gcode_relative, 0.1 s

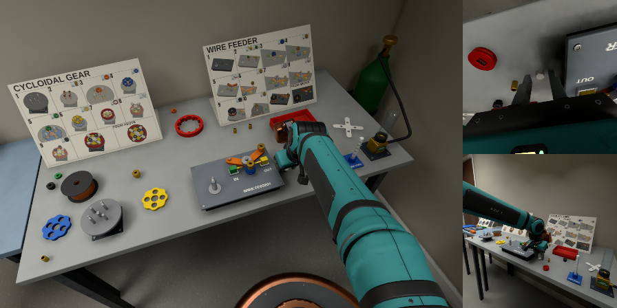R 504 -70 22, 31 3 -95, -9 100 0, 33. Camera 16 186 734, 64 -10 -76, -22 -97 -6

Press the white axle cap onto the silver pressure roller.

G91 G1 X0.0 Y0.0 Z-0.8
